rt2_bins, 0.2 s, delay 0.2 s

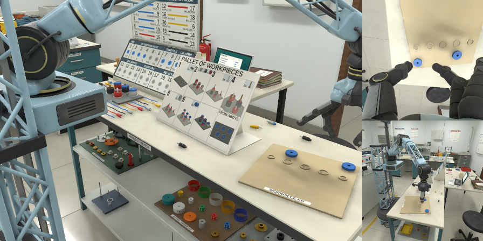R 637 -631 138, 0 2 -100, 3 100 2, 49, tips 0 -37 176, 30 125 157, 0 35 178, -30 125 157. Base. Camera -309 -841 566, 68 62 -41, 67 -74 -1

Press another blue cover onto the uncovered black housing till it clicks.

0 132 126 103 128 128 128 171 128 128 128 128 128 128 128 128 128 128 128 128 128 128 128
